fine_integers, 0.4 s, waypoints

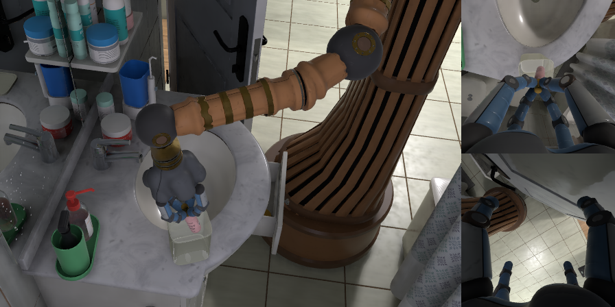R 410 -257 1204, 9 14 -99, 23 -97 -12, 195, tips 0 -110 179, 109 0 179, 0 109 179, -109 0 179. L 466 796 1012, -16 -9 -98, -33 -93 14, 13, tips 0 17 178, 16 0 178, 0 -15 178, -15 0 178. Camera 327 1469 1942, 5 -68 -73, -99 -13 6
41002,-25667,120421,-29894,-3354,-1576,19540,0,-10956,17894,10935,-12,17900,0,10935,17900,-10935,-12,17900,46605,79606,101176,29742,-5305,-2187,1258,0,1675,17801,1603,13,17817,31,-1543,17794,-1523,29,17826

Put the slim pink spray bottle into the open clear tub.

40928,-25698,120439,-29881,-3353,-1589,19540,0,-10955,17894,10935,-12,17901,0,10935,17901,-10935,-12,17901,46036,79388,95654,29441,-5210,-2854,58,0,1133,17507,856,264,17414,69,-1203,17659,-972,136,17520
